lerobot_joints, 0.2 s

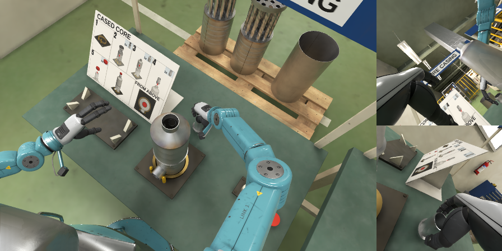R joints 73 31 -103 57 99 -23 -19, 602 -202 76, 0 0 -100, 79 62 0, 58, tips 15 10 125, 21 83 125, 4 83 125. L joints 18 52 -54 115 -105 -23 141, 451 105 250, 69 -54 -49, -35 35 -87, 96, tips 15 12 123, 21 -106 124, 4 -106 126. Torso joints 329. Base. Camera 150 -188 956, 43 3 -90, 19 -98 6
{"right_j1.pos": 73.4, "right_j2.pos": 30.8, "right_j3.pos": -102.7, "right_j4.pos": 57.0, "right_j5.pos": 99.2, "right_j6.pos": -23.0, "right_j7.pos": -19.4, "right_grip.pos": 60, "right_thumb_x.pos": 15.3, "right_thumb_y.pos": 10.4, "right_thumb_z.pos": 124.8, "right_index_x.pos": 20.9, "right_index_y.pos": 83.2, "right_index_z.pos": 125.4, "right_middle_x.pos": 3.9, "right_middle_y.pos": 83.4, "right_middle_z.pos": 125.0, "left_j1.pos": 17.7, "left_j2.pos": 51.7, "left_j3.pos": -53.8, "left_j4.pos": 115.5, "left_j5.pos": -105.0, "left_j6.pos": -23.2, "left_j7.pos": 141.1, "left_grip.pos": 100, "left_thumb_x.pos": 15.2, "left_thumb_y.pos": 11.8, "left_thumb_z.pos": 123.1, "left_index_x.pos": 21.5, "left_index_y.pos": -105.5, "left_index_z.pos": 123.9, "left_middle_x.pos": 4.4, "left_middle_y.pos": -106.2, "left_middle_z.pos": 125.5, "t1.pos": 329.1, "forward.pos": 0.0, "left.pos": 0.0, "turn_left.pos": 0.0}

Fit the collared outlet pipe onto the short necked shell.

{"right_j1.pos": 73.0, "right_j2.pos": 30.6, "right_j3.pos": -102.4, "right_j4.pos": 56.4, "right_j5.pos": 99.5, "right_j6.pos": -23.0, "right_j7.pos": -20.0, "right_grip.pos": 60, "right_thumb_x.pos": 15.3, "right_thumb_y.pos": 10.1, "right_thumb_z.pos": 124.8, "right_index_x.pos": 20.9, "right_index_y.pos": 83.0, "right_index_z.pos": 125.5, "right_middle_x.pos": 4.4, "right_middle_y.pos": 83.4, "right_middle_z.pos": 125.2, "left_j1.pos": 17.7, "left_j2.pos": 51.7, "left_j3.pos": -53.9, "left_j4.pos": 115.5, "left_j5.pos": -105.1, "left_j6.pos": -23.2, "left_j7.pos": 141.2, "left_grip.pos": 100, "left_thumb_x.pos": 15.2, "left_thumb_y.pos": 12.0, "left_thumb_z.pos": 123.4, "left_index_x.pos": 21.1, "left_index_y.pos": -106.1, "left_index_z.pos": 123.9, "left_middle_x.pos": 4.4, "left_middle_y.pos": -106.0, "left_middle_z.pos": 125.6, "t1.pos": 329.1, "forward.pos": 0.0, "left.pos": 0.0, "turn_left.pos": 0.0}
